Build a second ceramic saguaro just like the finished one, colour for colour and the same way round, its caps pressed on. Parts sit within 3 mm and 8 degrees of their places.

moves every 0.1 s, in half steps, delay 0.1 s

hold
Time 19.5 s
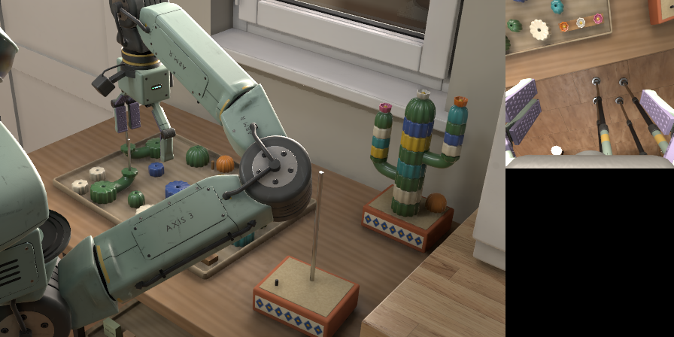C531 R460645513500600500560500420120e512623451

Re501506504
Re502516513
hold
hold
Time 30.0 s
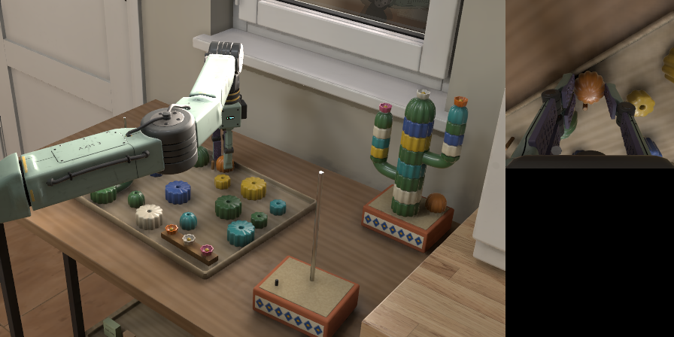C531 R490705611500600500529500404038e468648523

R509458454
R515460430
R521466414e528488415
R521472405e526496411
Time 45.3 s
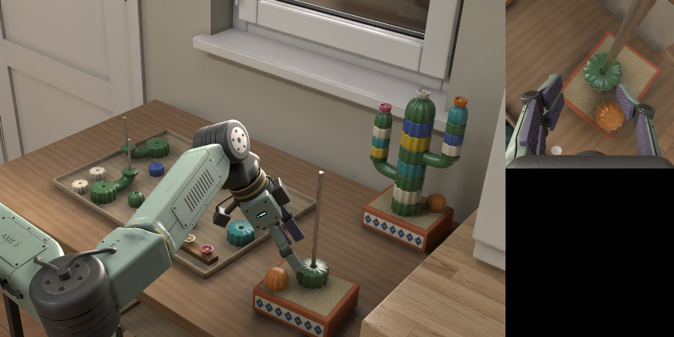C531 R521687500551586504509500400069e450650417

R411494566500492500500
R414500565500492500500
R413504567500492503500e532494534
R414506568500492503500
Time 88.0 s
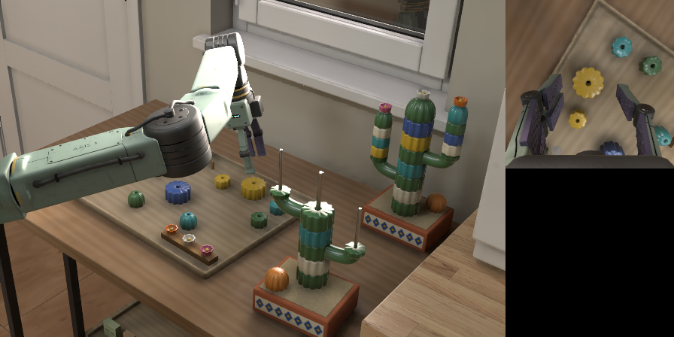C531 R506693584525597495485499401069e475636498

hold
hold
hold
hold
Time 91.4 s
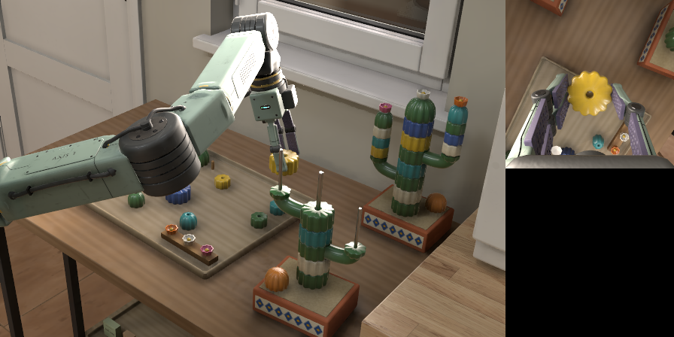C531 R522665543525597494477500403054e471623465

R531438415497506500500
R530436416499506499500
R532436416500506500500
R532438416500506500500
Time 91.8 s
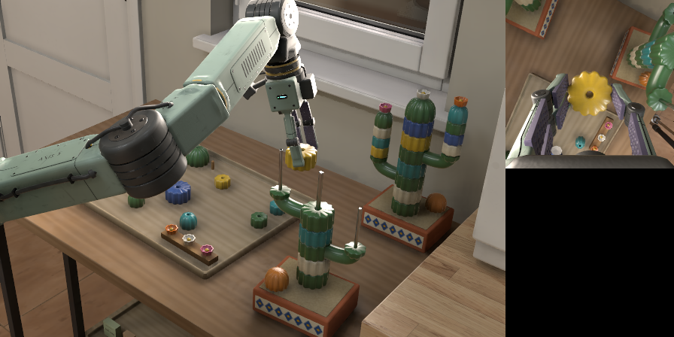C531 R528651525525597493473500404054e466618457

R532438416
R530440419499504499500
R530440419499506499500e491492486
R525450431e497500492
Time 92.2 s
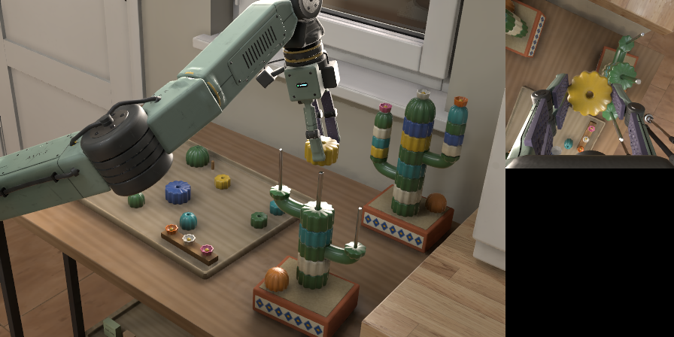C531 R535638507525597492470500405054e463615452

R520466448499504501500e500502500
R511480473e500502503
hold
R500500500499500499500
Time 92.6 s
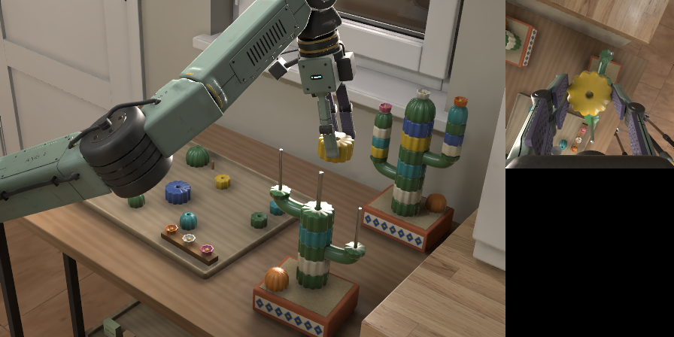C531 R538633500524597492469499405054e463615452

hold
R497500497
R487506488
R475512477
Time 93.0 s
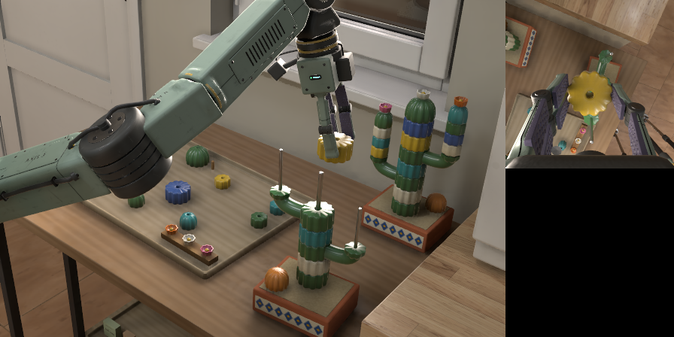C531 R537634499524597491469499405054e462615450

R473516476
R479518481
R490518491
R496516496
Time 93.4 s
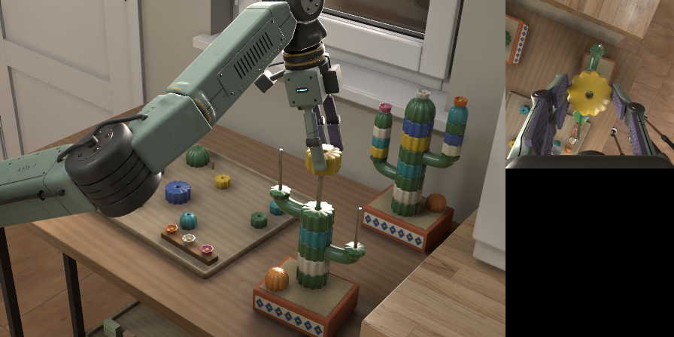C531 R532637495524597491469499405054e460617443

R500512500
R500512500
hold
hold
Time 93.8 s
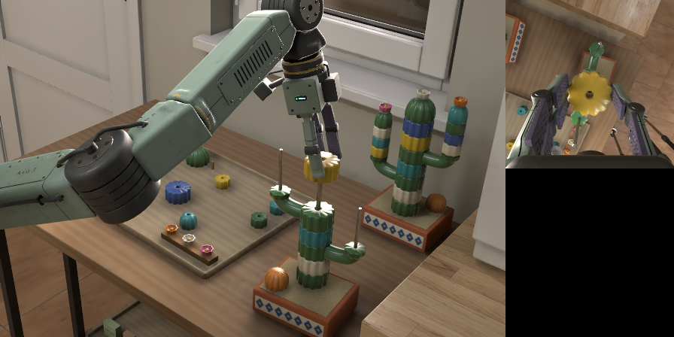C531 R532640495524597491469499405054e460619442

hold
R500520500
R500542500
R500558500
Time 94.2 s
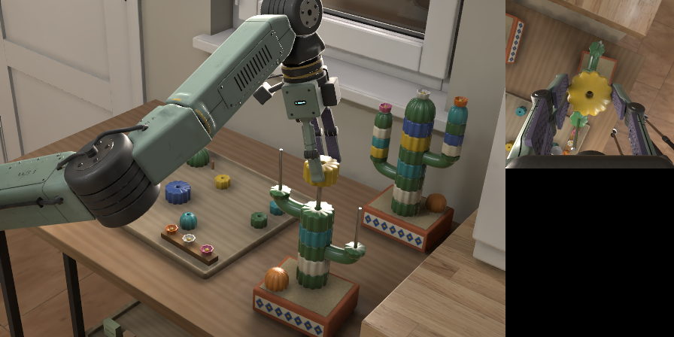C531 R532644494524597491468499405054e460621440

R500562500
R500554500
R500536500500500500515
R500518500
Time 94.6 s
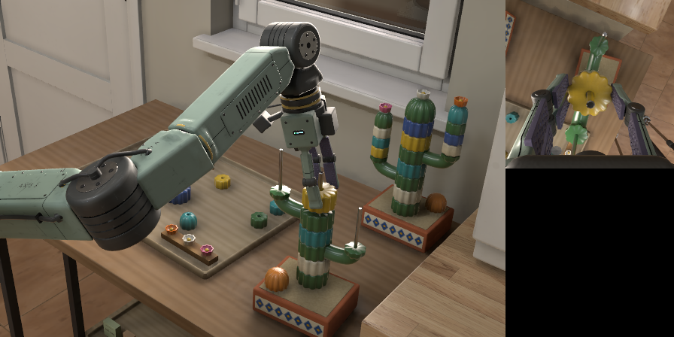C531 R532655495524597491468499405054e460626437

hold
hold
hold
hold
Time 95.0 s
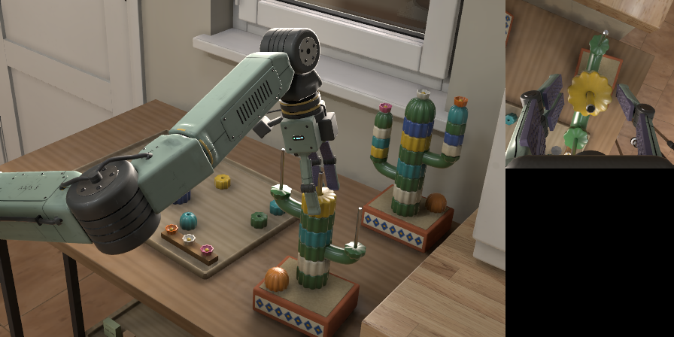C531 R532656495524597491468499405069e460627437

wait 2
R482488508
R464476519
R444472538
R431480556
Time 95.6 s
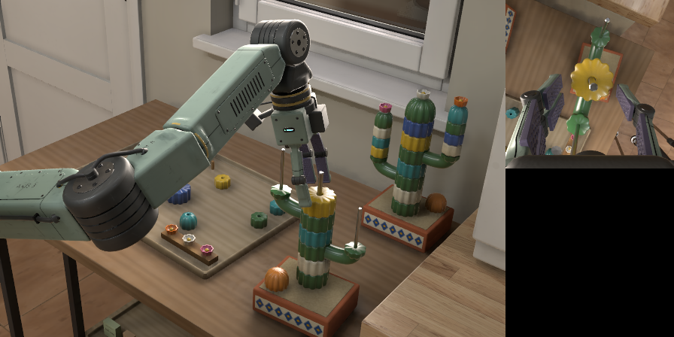C531 R527653497525597491468499405069e460625437

R426498570
R423512579
R428526580501502501500
R431534583
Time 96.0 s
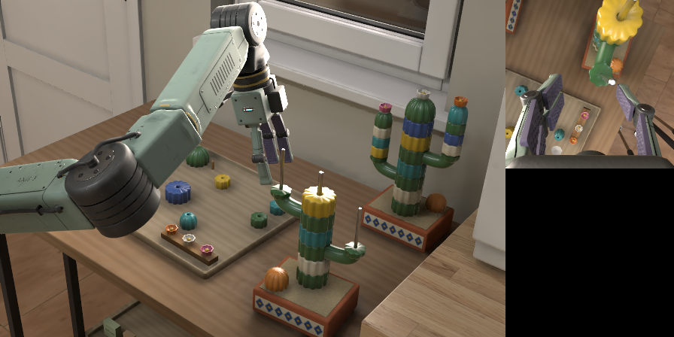C531 R509654515525596491468499405069e461622441

R434540586
R439542582e528510550
R441546584
R441550584
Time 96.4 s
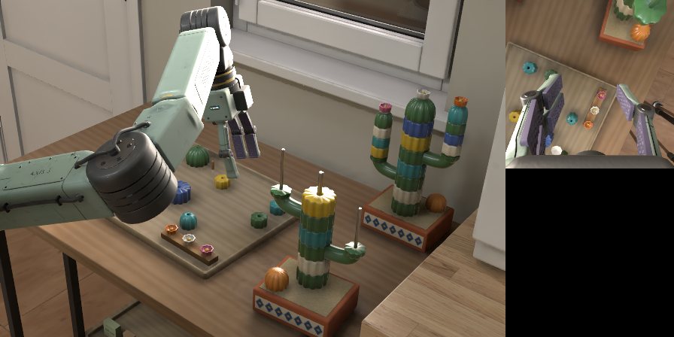C531 R496663533524597491468499405069e466623452

R443548581
R445550582
R446550581
R445552582500502500500
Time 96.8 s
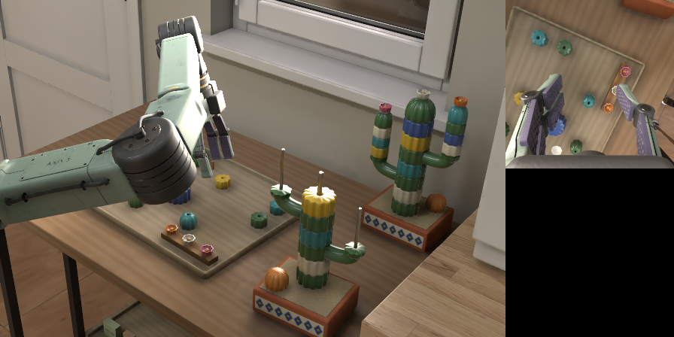C531 R484674550524597491467499405069e471625466

R443552584
R446552581
R445552579
R449552575503500500500
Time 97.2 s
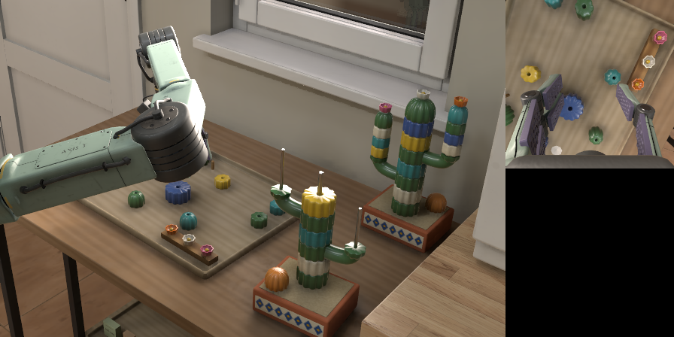C531 R472685568524597490466499406069e474627486

R459546560
R471536541
R484518521
hold
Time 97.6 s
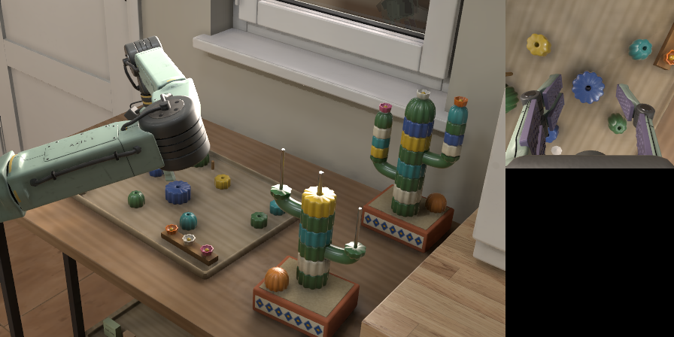C531 R465693578524596491466499406069e474631497

R500500500
hold
R500504500
R503518500
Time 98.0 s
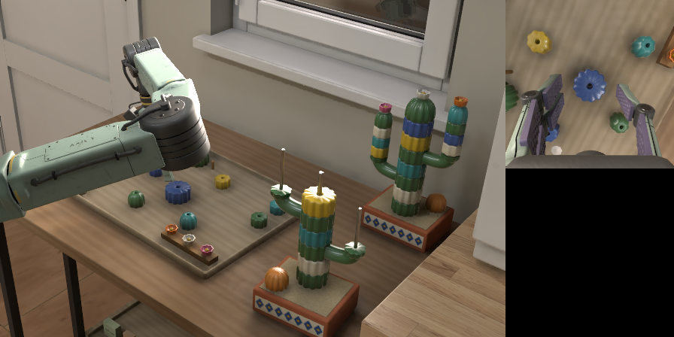C531 R465693578524597491466500406069e474631496

R503534500
R501544499
R500546500
R500540500
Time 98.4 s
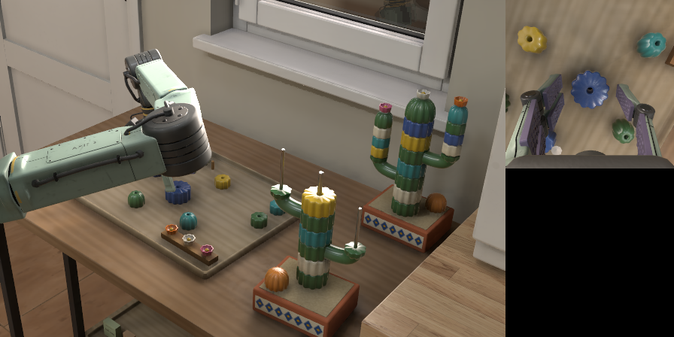C531 R465702578524597491466499406069e475635497

R500530500500502500479
R500518500
hold
R501500499
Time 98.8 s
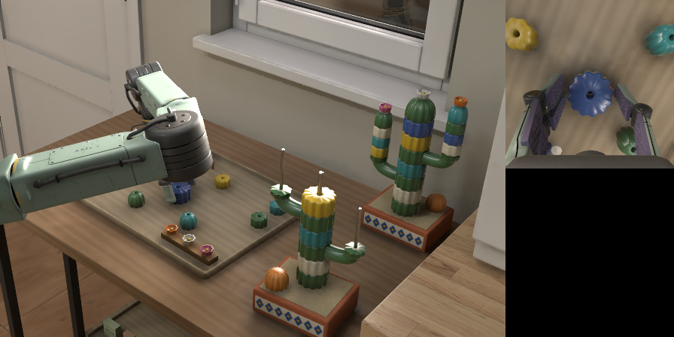C531 R465706578524597490466499406058e475637497

hold
hold
R500500500
hold
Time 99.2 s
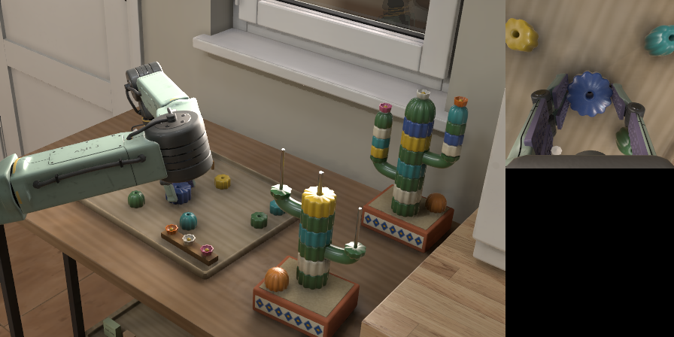C531 R465706578524597491466499406054e475637497

hold
R504480498e501498493
R511460494
R528440484500498500500
R544432475
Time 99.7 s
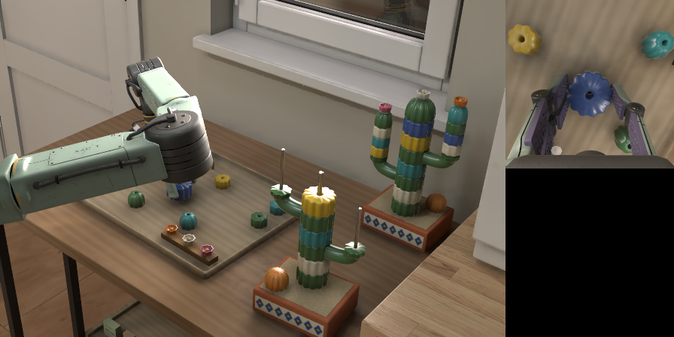C531 R467701577524597491466500406054e475634494

R562428467500496500500
R569434462
R574440459500496500500
R576444458
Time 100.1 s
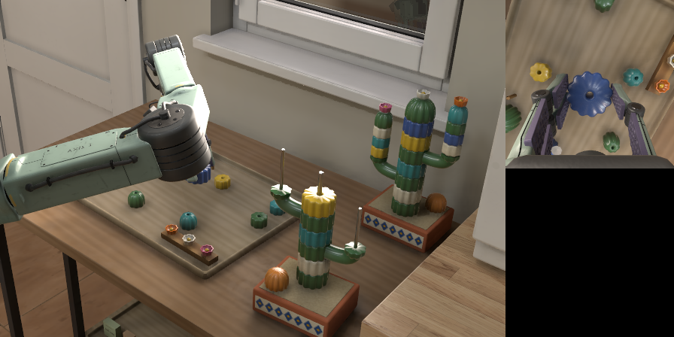C531 R480686569524597492468500405054e474628483

R577446456499496499500
R577448454499496499500
R574450451
R572448447500498500500
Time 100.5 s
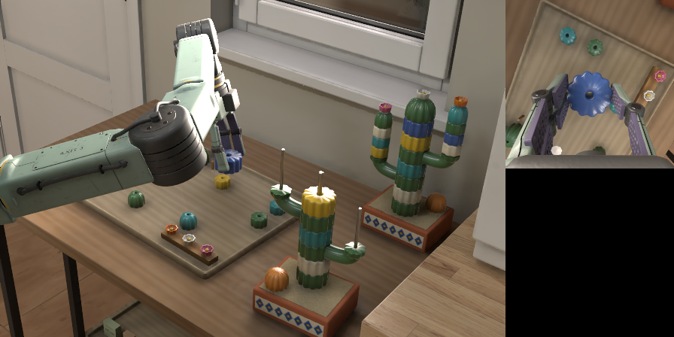C531 R497675560524597492471499404054e472625474

R566448444499496499500
R563448439499496499500
R560448433499496499500
R556448432500496500500
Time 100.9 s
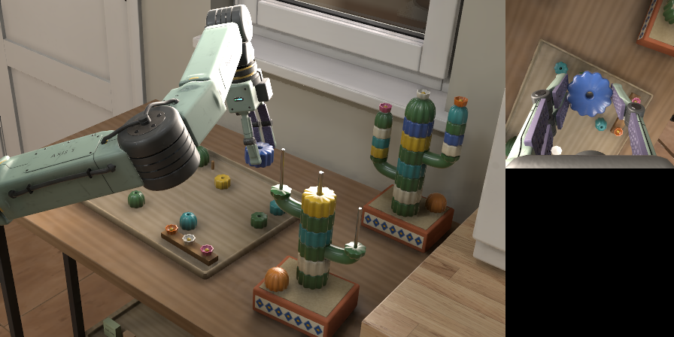C531 R510665549524597492473499404054e471622468

R553446429
R549448425500498497500
R544450421499496499500
R540450420499496499500
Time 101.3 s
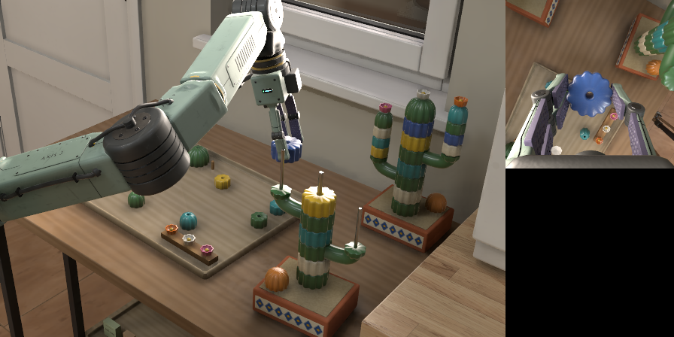C531 R523652531525597493476500403054e466618458

R538450419500496500500
R538448419
R537450417500498500500
R536452422499496499500e489492482
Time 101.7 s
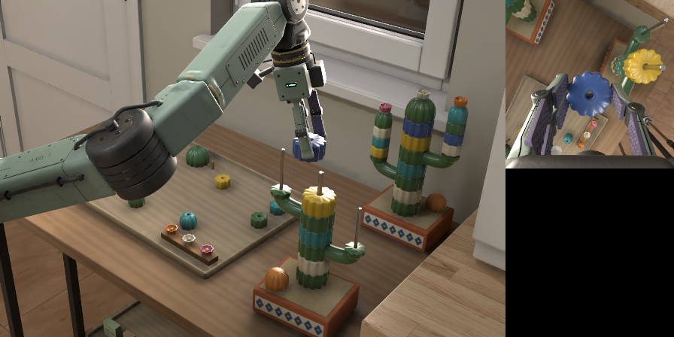C531 R531641514525597495479500402054e463615451

R531460433e497502489
R522472452499498499500e498502496
R511486475
R504494493
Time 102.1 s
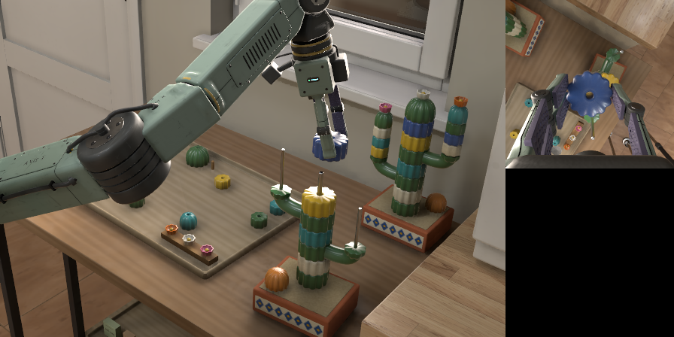C531 R537634501525597495481500402054e462616450

hold
R500500500
R497500497
R486506485
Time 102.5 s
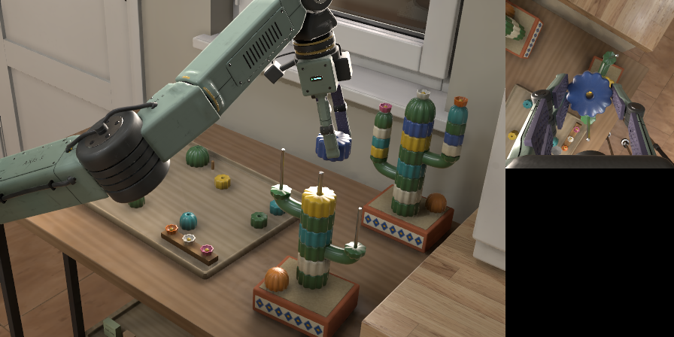C531 R537633500526597494481499402054e462615450

R477512474
R477516471
R482518478
R491518489
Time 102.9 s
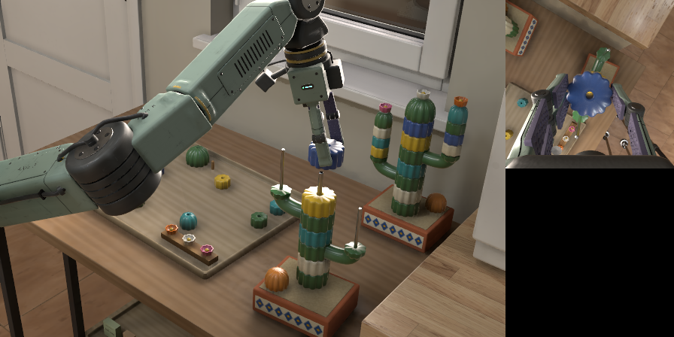C531 R533636495526596494481500402054e459618442

R498516496
R500512500
R500512500
hold
